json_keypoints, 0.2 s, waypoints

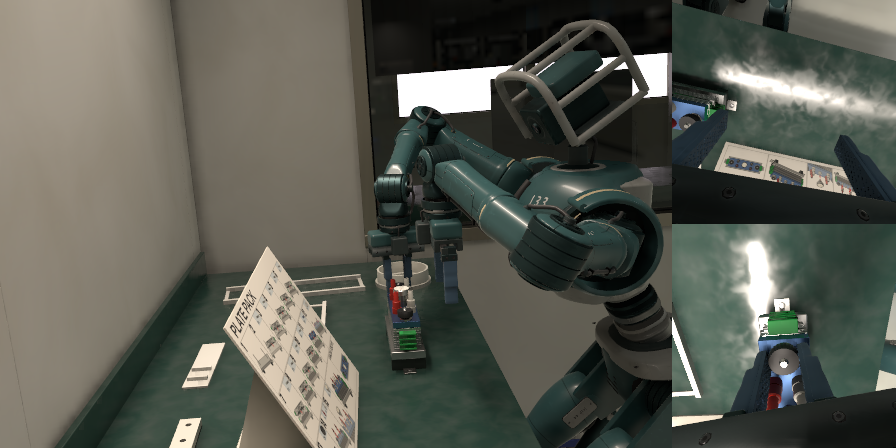R 386 -79 895, 0 0 -100, -99 -16 0, 28. L 320 217 982, 0 0 -100, -1 100 0, 110. Base. Camera 462 1409 1365, 3 -98 -21, -100 -1 -8
{"right": {"points": [386.3, -79.1, 1014.8, 409.7, -75.6, 894.7, 362.1, -83.3, 894.9]}, "left": {"points": [320.5, 216.9, 1102.4, 320.0, 281.6, 982.2, 320.8, 151.6, 982.6]}, "base": [0.0, 0.0, 0.000]}

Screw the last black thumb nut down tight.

{"right": {"points": [386.5, -80.0, 1015.9, 396.0, -78.9, 895.9, 376.2, -81.9, 895.9]}, "left": {"points": [320.1, 216.8, 1102.4, 319.6, 281.5, 982.3, 320.5, 151.5, 982.6]}, "base": [-0.2, -0.1, 0.000]}
